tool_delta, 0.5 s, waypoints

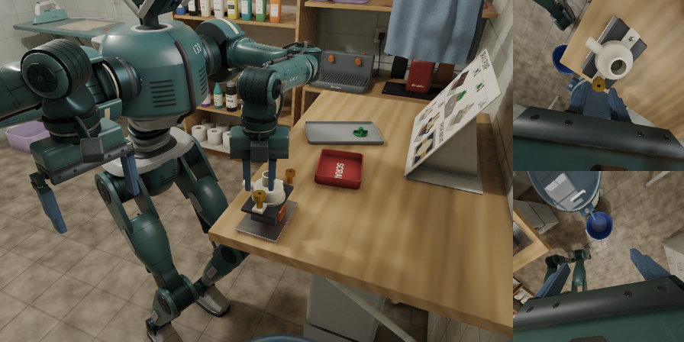R -244 346 446, 0 100 0, -65 0 -76, 110. L 4 431 621, 0 100 0, 100 0 -1, 36. Base. Camera 560, 0 54 84, 100 0 0

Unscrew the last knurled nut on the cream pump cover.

R500500500 L500500517500500514499 B500500500
